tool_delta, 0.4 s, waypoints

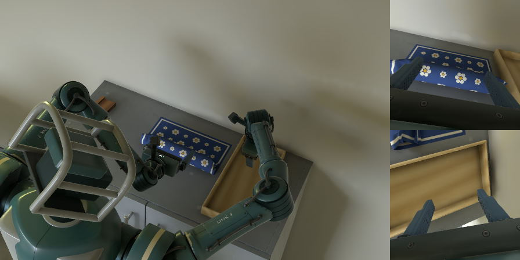R 287 1371 1214, 13 95 29, 42 -32 85, 76. L 38 1398 1241, 40 31 86, 90 2 -43, 107. Base. Camera 1483, 5 73 69, 100 -7 0

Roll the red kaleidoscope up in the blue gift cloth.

R500500500 L501503518500500500500 B501501501
